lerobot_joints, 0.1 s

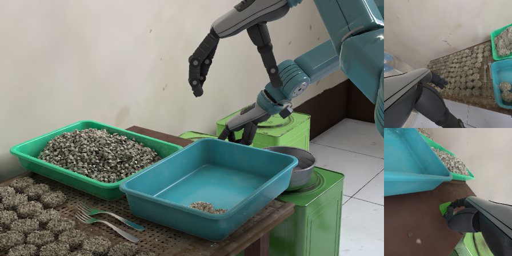R joints 3 48 -13 106 5 -47 60, 468 -406 460, 2 0 -100, 94 -35 2, 0, tips 33 78 95, 28 110 121, 5 40 64. L joints 82 20 -51 119 33 -114 62, 577 84 791, 0 0 -100, -100 0 0, 96, tips 15 12 123, 21 -106 124, 4 -106 125. Torso joints 68. Camera 756 968 1055, -12 -93 -35, -99 13 -2
{"right_j1.pos": 2.9, "right_j2.pos": 48.5, "right_j3.pos": -13.5, "right_j4.pos": 105.7, "right_j5.pos": 5.4, "right_j6.pos": -46.9, "right_j7.pos": 60.2, "right_grip.pos": 0, "right_thumb_x.pos": 33.2, "right_thumb_y.pos": 78.1, "right_thumb_z.pos": 94.9, "right_index_x.pos": 28.5, "right_index_y.pos": 110.1, "right_index_z.pos": 121.4, "right_middle_x.pos": 5.4, "right_middle_y.pos": 40.4, "right_middle_z.pos": 64.1, "left_j1.pos": 82.3, "left_j2.pos": 20.3, "left_j3.pos": -50.8, "left_j4.pos": 118.6, "left_j5.pos": 33.4, "left_j6.pos": -114.1, "left_j7.pos": 61.8, "left_grip.pos": 100, "left_thumb_x.pos": 15.2, "left_thumb_y.pos": 12.0, "left_thumb_z.pos": 123.1, "left_index_x.pos": 21.2, "left_index_y.pos": -105.7, "left_index_z.pos": 124.2, "left_middle_x.pos": 4.1, "left_middle_y.pos": -106.2, "left_middle_z.pos": 125.3, "t1.pos": 67.8}

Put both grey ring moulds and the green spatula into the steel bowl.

{"right_j1.pos": 1.3, "right_j2.pos": 49.0, "right_j3.pos": -13.0, "right_j4.pos": 108.4, "right_j5.pos": 5.7, "right_j6.pos": -48.8, "right_j7.pos": 60.6, "right_grip.pos": 0, "right_thumb_x.pos": 33.2, "right_thumb_y.pos": 78.0, "right_thumb_z.pos": 94.9, "right_index_x.pos": 29.5, "right_index_y.pos": 106.2, "right_index_z.pos": 122.4, "right_middle_x.pos": 5.4, "right_middle_y.pos": 39.6, "right_middle_z.pos": 64.6, "left_j1.pos": 82.4, "left_j2.pos": 20.3, "left_j3.pos": -50.8, "left_j4.pos": 118.6, "left_j5.pos": 33.3, "left_j6.pos": -114.1, "left_j7.pos": 61.9, "left_grip.pos": 100, "left_thumb_x.pos": 15.2, "left_thumb_y.pos": 12.0, "left_thumb_z.pos": 123.1, "left_index_x.pos": 21.2, "left_index_y.pos": -105.7, "left_index_z.pos": 124.2, "left_middle_x.pos": 4.1, "left_middle_y.pos": -106.2, "left_middle_z.pos": 125.3, "t1.pos": 67.6}
